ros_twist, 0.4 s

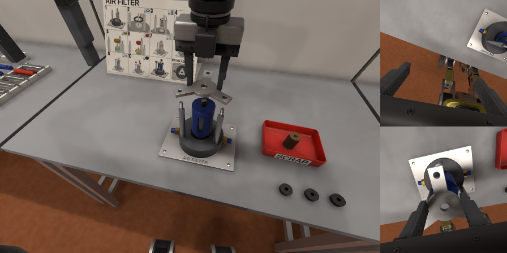R 421 0 216, 0 0 -100, -13 -99 0, 55. L 332 229 314, 0 0 -100, 0 -100 0, 110. Base. Head 5 50. Camera 117 7 426, 64 6 -77, 9 -100 0

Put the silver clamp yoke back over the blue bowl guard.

right_twist: {linear: {x: 0.006, y: -0.002, z: -0.016}, angular: {x: 0.00, y: 0.00, z: 0.00}}
right_gripper: {position: 0.035}
left_twist: {linear: {x: 0.000, y: 0.000, z: 0.000}, angular: {x: 0.00, y: 0.00, z: 0.00}}
left_gripper: {position: 0.110}
cmd_vel: {linear: {x: 0.000, y: 0.000}, angular: {z: 0.000}}
head: {pan: 0.00, tilt: 0.00}
